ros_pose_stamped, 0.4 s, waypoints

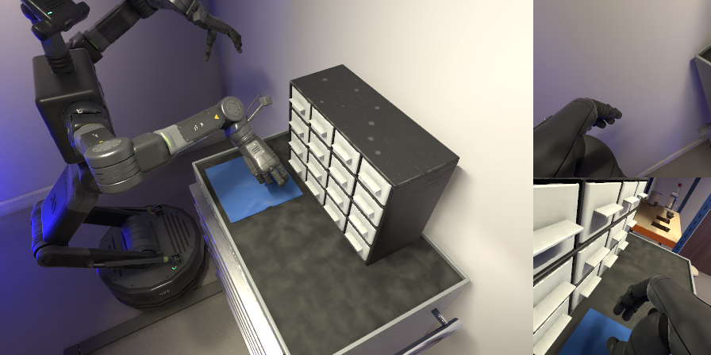R 458 -541 72, 32 -6 -94, 6 -99 8, 28, tips 15 25 124, 24 68 125, 6 69 125, -10 40 66, -21 39 59. L 501 -62 201, 0 0 -100, -100 0 0, 96, tips 15 12 123, 21 -106 124, 4 -106 125, -13 -107 122, -28 -104 102. Camera 162 -1134 796, 27 62 -74, 90 -44 -4
right_pose: {position: {x: 0.4575, y: -0.5410, z: 0.0723}, orientation: {x: 0.985, y: 0.038, z: 0.162, w: 0.036}}
right_gripper: {position: 0.0284}
right_thumb: {thumb_x: 0.0150, thumb_y: 0.0251, thumb_z: 0.1241}
right_index: {index_x: 0.0238, index_y: 0.0685, index_z: 0.1254}
right_middle: {middle_x: 0.0065, middle_y: 0.0686, middle_z: 0.1252}
right_ring: {ring_x: -0.0099, ring_y: 0.0402, ring_z: 0.0656}
right_little: {little_x: -0.0210, little_y: 0.0389, little_z: 0.0593}
left_pose: {position: {x: 0.5006, y: -0.0617, z: 0.2008}, orientation: {x: -0.707, y: 0.707, z: 0.001, w: 0.000}}
left_gripper: {position: 0.0960}
left_thumb: {thumb_x: 0.0151, thumb_y: 0.0120, thumb_z: 0.1231}
left_index: {index_x: 0.0211, index_y: -0.1057, index_z: 0.1242}
left_middle: {middle_x: 0.0040, middle_y: -0.1062, middle_z: 0.1253}
left_ring: {ring_x: -0.0125, ring_y: -0.1069, ring_z: 0.1215}
left_little: {little_x: -0.0281, little_y: -0.1044, little_z: 0.1022}

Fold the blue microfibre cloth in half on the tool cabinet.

right_pose: {position: {x: 0.4613, y: -0.5513, z: 0.0732}, orientation: {x: 0.984, y: 0.016, z: 0.173, w: 0.040}}
right_gripper: {position: 0.0283}
right_thumb: {thumb_x: 0.0146, thumb_y: 0.0251, thumb_z: 0.1241}
right_index: {index_x: 0.0242, index_y: 0.0686, index_z: 0.1251}
right_middle: {middle_x: 0.0065, middle_y: 0.0687, middle_z: 0.1252}
right_ring: {ring_x: -0.0099, ring_y: 0.0404, ring_z: 0.0650}
right_little: {little_x: -0.0206, little_y: 0.0390, little_z: 0.0596}
left_pose: {position: {x: 0.5006, y: -0.0615, z: 0.2008}, orientation: {x: -0.707, y: 0.707, z: 0.001, w: 0.000}}
